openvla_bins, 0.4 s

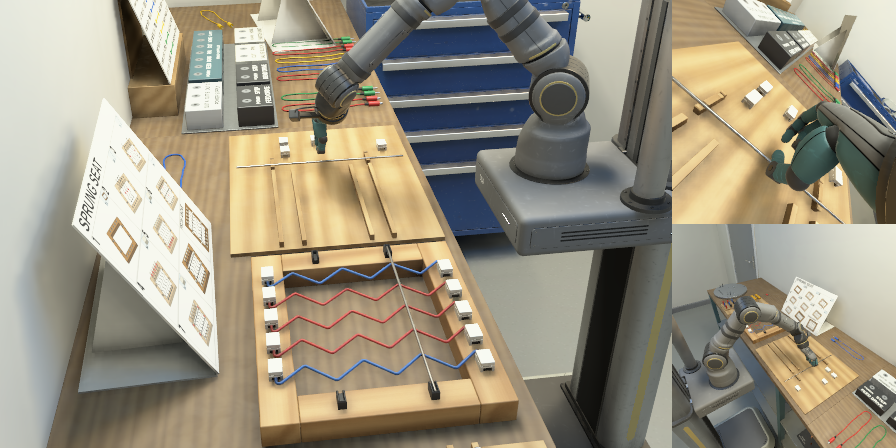R -35 -154 1631, -6 84 54, -13 -55 83, 7, tips 15 26 91, 15 53 92, 6 37 63. Base. Camera 743, -2 -86 -51

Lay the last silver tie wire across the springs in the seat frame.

118 129 126 130 130 128 22 128 128 128 128 128 128 128 128 128 128 128 128
